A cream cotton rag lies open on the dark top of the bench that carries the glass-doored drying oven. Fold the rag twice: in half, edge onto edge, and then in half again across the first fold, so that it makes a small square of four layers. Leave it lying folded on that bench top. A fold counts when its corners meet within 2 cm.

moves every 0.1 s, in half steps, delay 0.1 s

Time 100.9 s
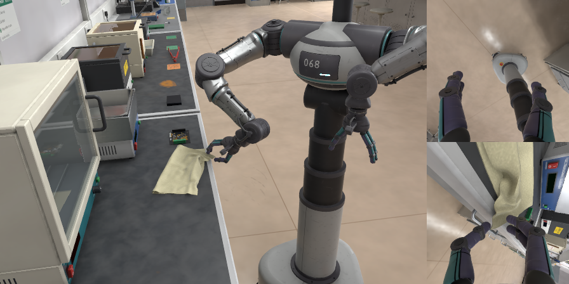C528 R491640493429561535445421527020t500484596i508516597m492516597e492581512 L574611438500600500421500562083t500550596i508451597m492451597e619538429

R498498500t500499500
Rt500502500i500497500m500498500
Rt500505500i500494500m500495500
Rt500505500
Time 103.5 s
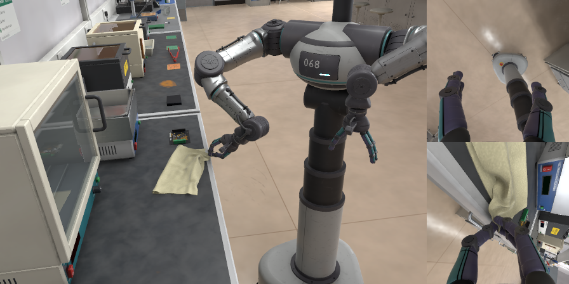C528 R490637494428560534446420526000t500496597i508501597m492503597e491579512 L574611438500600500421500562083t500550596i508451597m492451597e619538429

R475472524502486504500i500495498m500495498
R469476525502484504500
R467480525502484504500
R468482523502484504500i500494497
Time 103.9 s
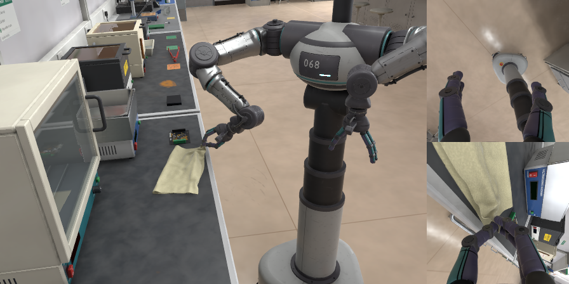C528 R485631498423557527446418519000t500496597i508501597m492503597e487574519 L574611438500600500421500562083t500550596i508451597m492451597e620538429

R466488521502486504500t500508496
R464494516502486504500m500494497
R467496513502488504500
R473496511502490504500
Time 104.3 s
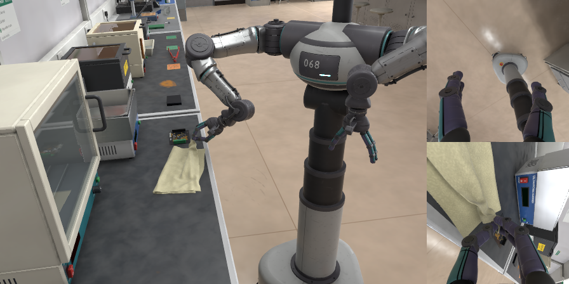C528 R478628503418555519447416512000t500496597i508500597m492503597e484569527 L574611438500600500421500562083t500550596i508451597m492451597e619538429

R485498507
Rt500509496i500494497
hold
Rm500493497
Ri500493497 L498500502t500498500i500502500m500502500
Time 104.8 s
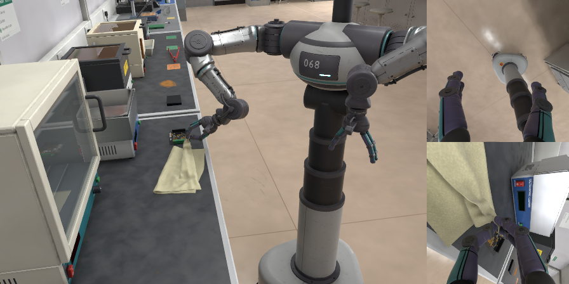C528 R474628504417553515448415509000t500496597i508500597m492503597e484568530 L574611438500600500421500562083t500550596i508451597m492451597e619538429

Rt500509495 L479502506499498506500t500495500i500505500m500505500
Ri500493496 L457504510499496514500t500492500i500508500m500508500
Rt500510495 L432508517496494524500t500490500i500510500m500510500
Ri500493496 L411510523495492530500t500490500i500510500m500510500
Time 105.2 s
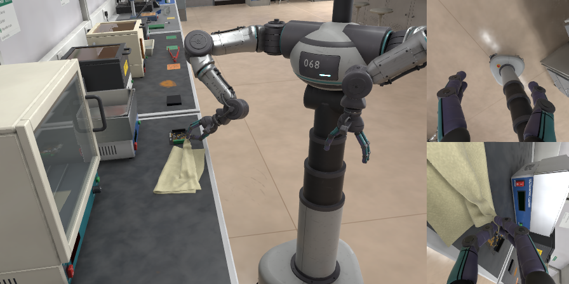C528 R474628504417553515448415509000t500496596i508500597m492503597e484568530 L569612440495600499421497561077t500545596i508456597m492456597e616538429

Rm500492496 L401512524497492534500t500492500i500511500m500511500
L397512526496492536500t500494500i500511500m500511500
Ri500492496 L395512527496492536500t500495500i500511500m500511500
Rt500511494 L395514527499492534500t500494500i500511500m500511500
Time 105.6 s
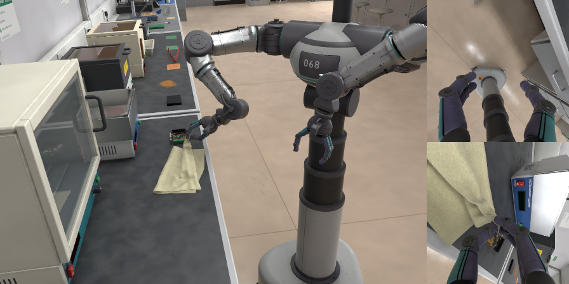C528 R474628504417553516448415509000t500496596i508500597m492503597e484568530 L548614444472596495420479556054t500534596i508469597m492469597e601540430

L397514526499492534500t500493500i500505500m500505500
L397512526498492536500t500492500i500504500m500504500
L397512526498492536500t500492500
Rm500491496 L395514523500492536500t500494499i500509498m500509498
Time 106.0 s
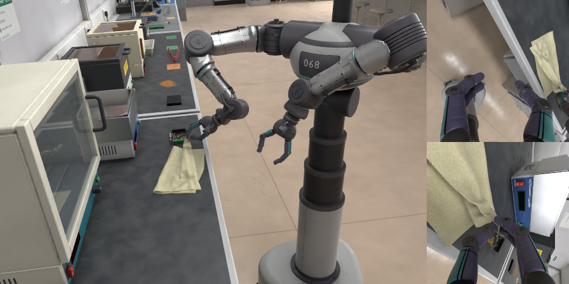C528 R474628504417553515448415509000t500496596i508500597m492503597e484568530 L522617451446584491426458552036t500526596i508478597m492478597e584552433

Ri500491496 L395516523500492536500t500499500i500501500m500501500
Rt500512494 L401518520499494534500t500497500i500501500m500501500
L414524513499496530500t500499500i500497500m500497500
L427528507498496524500
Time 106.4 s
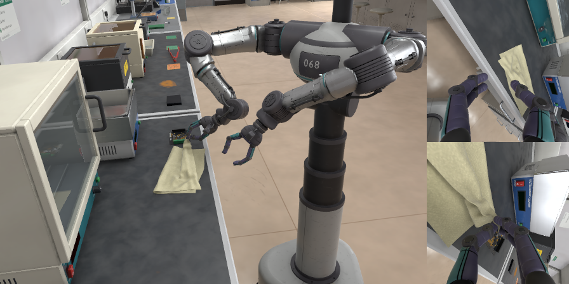C528 R474628504417553516448415509000t500496596i508500597m492503597e484568530 L502620455429569488435442549029t500522596i508481597m492481597e575564438

L438534500498498520500i500499500m500499500
L444538496498500518500
L454534495497500514500
L466526497497500510500
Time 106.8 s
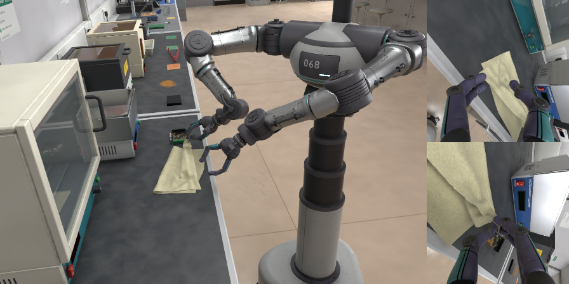C528 R474628504417553515448415509000t500496596i508500597m492503597e484568530 L487628456419557487444432548030t500521596i508480597m492480597e569578446

L482514498
L496504498500500502500
hold
hold
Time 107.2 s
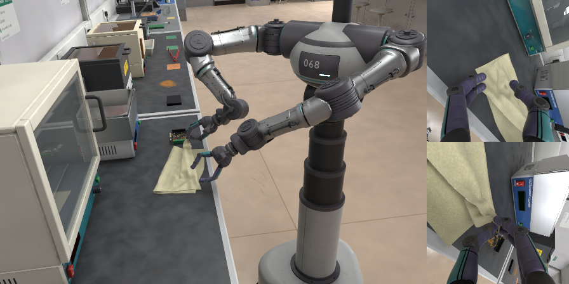C528 R474628504417553515448415509000t500496596i508500597m492503597e484568530 L482631455417553486447431549030t500521596i508480597m492480597e567583452

L496500502500498502500t500502500i500498500m500498500
L494500503t500505500i500495500m500495500
L492500503500500502500t500508500i500491500m500491500
L489500505t500510500i500489500m500489500
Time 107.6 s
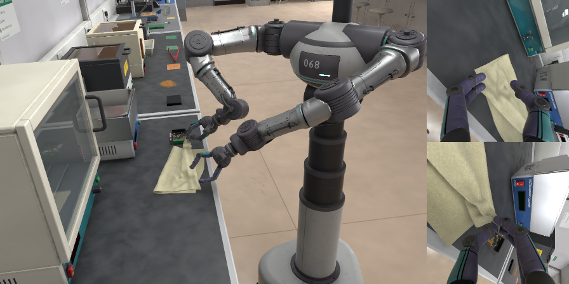C528 R474628504417553515448415509000t500496596i508500597m492503597e484568530 L482631455416552485448430549033t500523596i508478597m492478597e566584453

L489500505500500502500t500511500i500489500m500489500
L490500503498500504500
L492498503
L492498503500500502500
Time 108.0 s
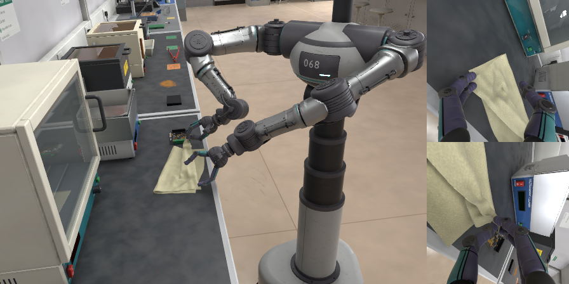C528 R474628504417553515448415509000t500496596i508500597m492503597e484568530 L479631456415551485449430550057t500534596i508466597m492466597e565585456

L494500503
L496502502
R498498498 L498508500
R494496495 L500512500
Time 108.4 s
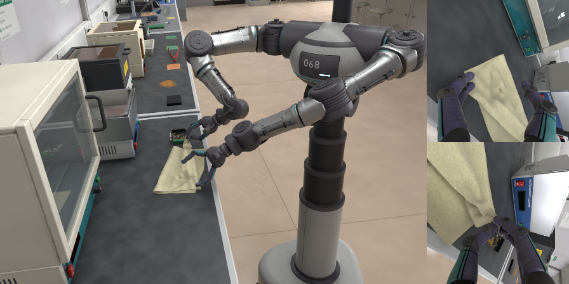C528 R474628504417553515448415509000t500496596i508500597m492503597e484568530 L478632457415550485450429550060t500536596i508465597m492465597e564586458

R493496493500498500500 L500508500
R491494489500498498500
R487492487498498498500 L500500498
R486492484498498498500 L499500494
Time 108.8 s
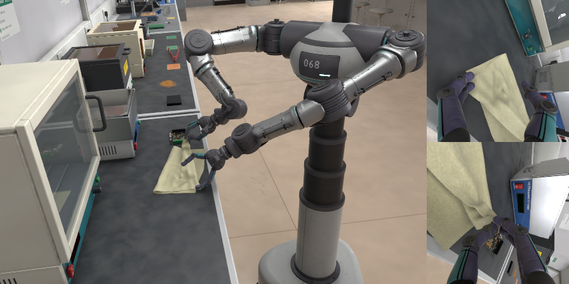C528 R472627502417554515447416509000t500496596i508500597m492503597e484567530 L478633457415550485450429550060t500536596i508465597m492465597e564587460

R487492485500496498500 L499500488
R487492485 L497500486
R489492487500498498500 L497500486
R491494489i500492495 L497498488m500499500
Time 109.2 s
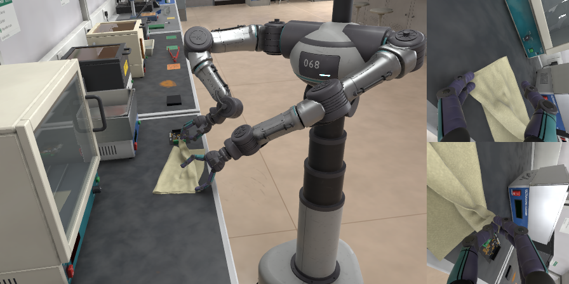C528 R469626499417555513446416508000t500496596i508500597m492503597e484565529 L477633455415550485450429550059t500536596i508465597m492465597e564587461

R495496493 L499498490
R496498496 L499498492
hold
hold
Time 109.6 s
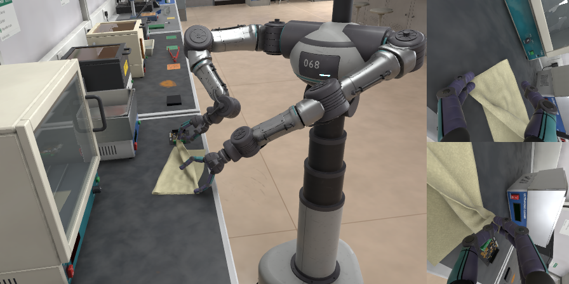C528 R468625497418556513445417508000t500496596i508500597m492503597e484564529 L477633452415550485450429550059t500536596i508465597m492465597e563587462

hold
R486492497498500496500
R471484491497502492500
R463482486497502490500e498490518
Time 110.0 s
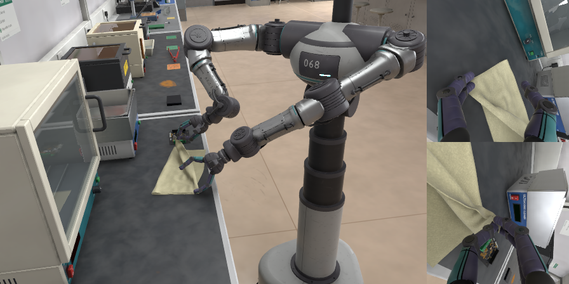C528 R467624497418557512444418508000t500496596i508500597m492503597e484564530 L477633452415550485450429550060t500536596i508465597m492465597e563587462

R461486484499502490500e499492512
R461490484499502490500e499494506
R463494484499502490500
R469498485499502492500
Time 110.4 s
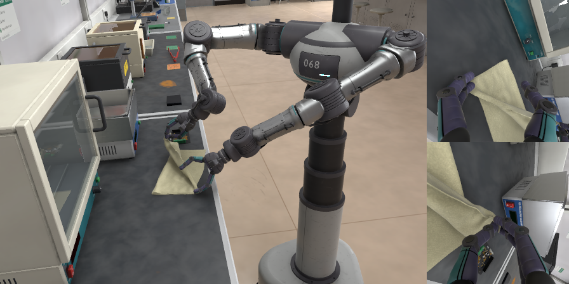C528 R458621493423563513438422510000t500497596i508500597m492503597e483562532 L477633452415550485450429550060t500536596i508465597m492465597e563587462

R475500485499502494500
R485500490
hold
hold
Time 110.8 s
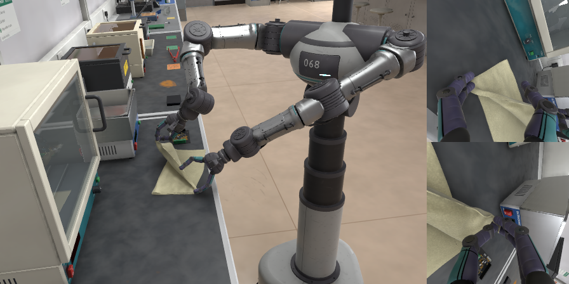C528 R453621491427567513434425512000t500497596i508500597m492503597e484562531 L477633452415550485450429550060t500536596i508465597m492465597e563587462

hold
hold
R513508509500498502500
R526516517501496506500
R534518520501496510500
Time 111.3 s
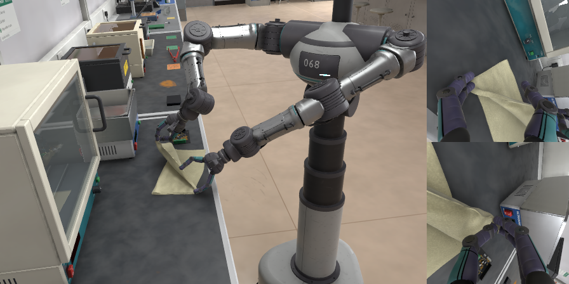C528 R454622491426566513435425511000t500497596i508500597m492503597e484562531 L477633452415550485450429550060t500536596i508465597m492465597e563587462

R538520520501496510500
R540520520501494510500
R544518521501494510500
R546516519501494512500
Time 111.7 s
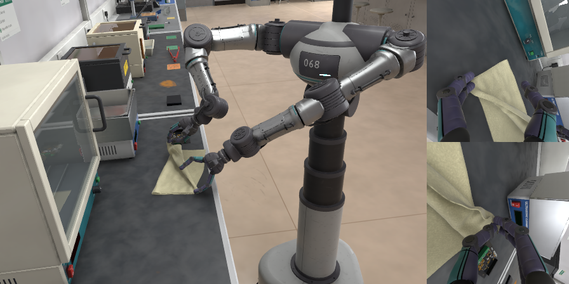C528 R462626496421560511440420508000t500497596i508500597m492503597e483564531 L477633452415550485450429550060t500536596i508465597m492465597e563587462

R546516519503496512500
R543518516503496510500
R539518514501496510500
R537518512501498510500
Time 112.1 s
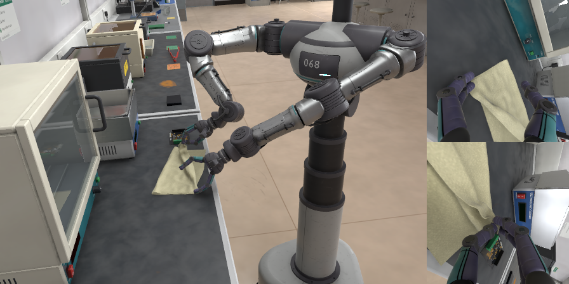C528 R471630500416553508447415505000t500497596i508500597m492503597e484568528 L477633452415550485450429550060t500536596i508465597m492465597e563587462

R535518510501498510500e508534481
R531518507501498508500
R525516507501498506500
R516508504
